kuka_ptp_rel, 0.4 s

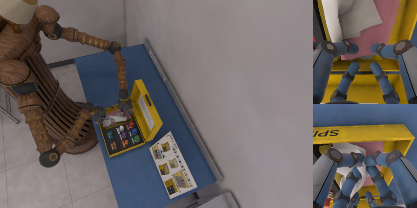R joints 65 69 -126 135 38 -69 11, 459 -154 879, 23 19 -95, 28 92 26, 9, tips 0 -16 176, 12 2 173, 2 13 174, -13 0 174. L joints 15 70 -98 89 68 -82 60, 639 -71 895, 3 2 -100, -95 30 -2, 40, tips 0 30 179, 31 0 179, 0 -30 179, -30 0 179. Torso joints 435. Base. Camera 793 -830 2392, 6 50 -86, 99 7 11

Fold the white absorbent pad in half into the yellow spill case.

R: GRIP(0.0)
L: PTP_REL {A1 -0.05, A2 1.13, A3 -0.01, A4 0.84, A5 1.03, A6 -0.25, A7 0.67}
L: GRIP(44.2)
L: SET_thumb({thumb_x 0.0, thumb_y 1.5, thumb_z -0.2})
L: SET_index({index_x 2.3, index_y 0.1, index_z 0.1})
L: SET_middle({middle_x 0.0, middle_y -2.9, middle_z 0.0})
L: SET_ring({ring_x -1.6, ring_y 0.1, ring_z -0.2})
